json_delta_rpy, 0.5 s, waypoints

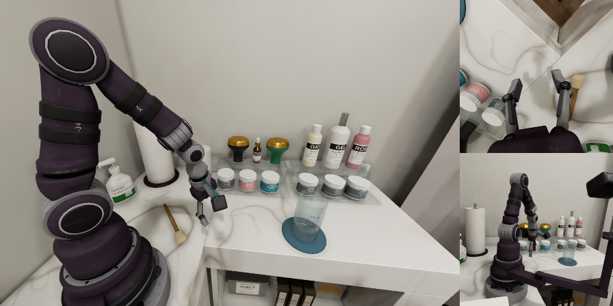R 214 1 102, 22 2 -97, -96 -14 -22, 48. Camera 57 -268 418, 56 71 -44, 78 -62 0

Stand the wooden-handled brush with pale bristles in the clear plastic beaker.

{"arm": {"position": {"x": -60.5, "y": 89.3, "z": -38.6}, "rotation": {"roll": 11.0, "pitch": 14.2, "yaw": -8.9}, "grip": 0.41}}
